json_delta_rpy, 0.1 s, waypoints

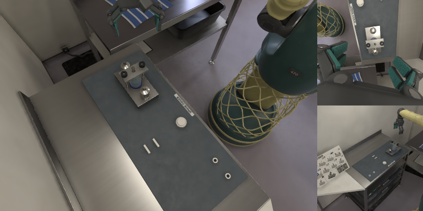R 691 -498 351, 0 0 -100, 78 -63 0, 112. Camera 995 -165 755, -34 -26 -90, -64 76 2

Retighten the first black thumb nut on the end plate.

{"done": true}
